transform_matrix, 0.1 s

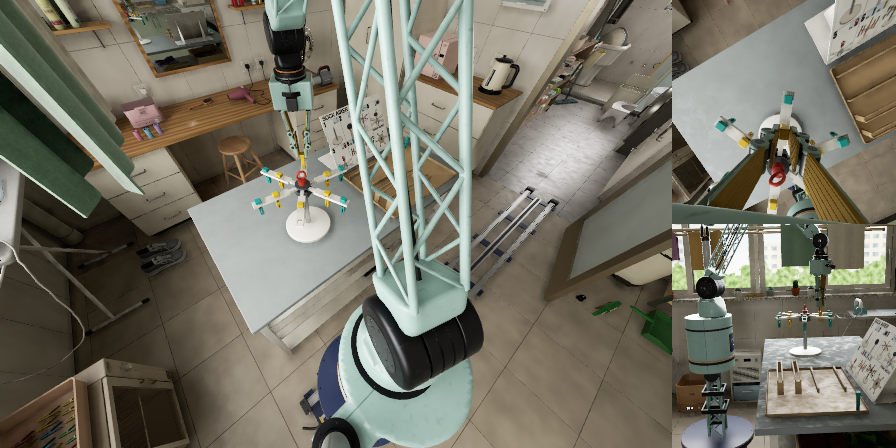R 685 -190 1155, -1 0 -100, -60 -80 1, 19. Base. Camera 38 163 1643, 48 -38 -79, -62 -78 0
matrix: 0.803 -0.596 -0.010 0.685 -0.596 -0.803 -0.002 -0.190 -0.007 0.008 -1.000 1.155; gripper: 0.019
base: 0.000 0.000 0.000

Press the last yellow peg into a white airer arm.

matrix: 0.803 -0.596 -0.010 0.684 -0.596 -0.803 -0.002 -0.190 -0.007 0.008 -1.000 1.135; gripper: 0.000
